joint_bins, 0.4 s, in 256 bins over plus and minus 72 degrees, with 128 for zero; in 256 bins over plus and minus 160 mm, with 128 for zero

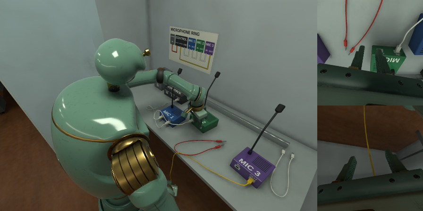R joints 26 27 -92 73 -23 -21 72, 287 -64 502, 36 50 -79, -81 59 0, 70. L joints 94 13 -85 99 109 -113 120, 484 -5 942, 21 -1 -98, 5 100 0, 28. Torso joints 281. Base. Camera 62 -452 1507, 31 74 -60, 92 -40 -2

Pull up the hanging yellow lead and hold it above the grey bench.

128 122 130 118 125 132 128 152 128 128 128 128 128 128 128 64 128 128 128 128
